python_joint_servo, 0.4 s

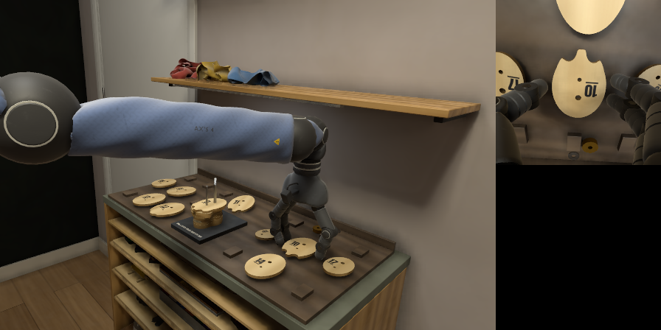R joints 40 23 21 43 -32 -86 -75, 897 -685 36, 2 -1 -100, 24 97 0, 83, tips 0 -53 176, 15 52 178, -15 52 178. Torso joints 946. Base. Camera 178 -941 441, 83 48 -28, 50 -86 4
arm.servo_j([0.705, 0.396, 0.373, 0.746, -0.560, -1.496, -1.305])
arm.gripper.move(0.083)
arm.move_thumb(0.000, -0.053, 0.176)
arm.move_index(0.015, 0.052, 0.178)
arm.move_middle(-0.015, 0.052, 0.178)
torso.move(0.946)
base.move(0.000, 0.000, 0.000)

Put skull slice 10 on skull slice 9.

arm.servo_j([0.704, 0.396, 0.373, 0.746, -0.560, -1.494, -1.305])
arm.gripper.move(0.073)
arm.move_thumb(0.000, -0.048, 0.176)
arm.move_index(0.015, 0.047, 0.178)
arm.move_middle(-0.015, 0.047, 0.178)
